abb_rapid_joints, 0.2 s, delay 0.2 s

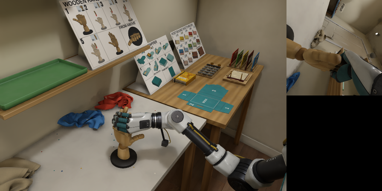R joints 23 18 100 72 -45 -121, 655 -202 187, 99 3 -13, -1 99 16, 11, tips 14 35 124, 21 61 125, 4 62 125, -12 58 122, -27 58 110. Torso joints 338. Base. Camera 112 369 761, 51 -70 -50, -81 -59 0
MoveAbsJ [23.4,17.8,100.3,72.3,-45.3,-121.3], vmax, fine, tool0;
g_MoveTo 10.9;
Set_thumb [13.6,35.2,123.9];
Set_index [20.7,60.6,125.4];
Set_middle [3.8,61.6,125.4];
Set_ring [-12.2,58.1,121.5];
Set_little [-27.4,57.9,109.6];
Set_torso [337.6];
Set_base [0.0,0.0,0.0];

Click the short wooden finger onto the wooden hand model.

MoveAbsJ [23.2,17.7,100.1,72.4,-45.3,-121.5], vmax, fine, tool0;
g_MoveTo 0.0;
Set_thumb [18.5,50.5,117.6];
Set_index [20.9,50.5,121.4];
Set_middle [3.7,58.5,124.3];
Set_ring [-12.3,56.1,120.8];
Set_little [-27.5,57.0,108.7];
Set_base [-0.1,0.0,0.0];
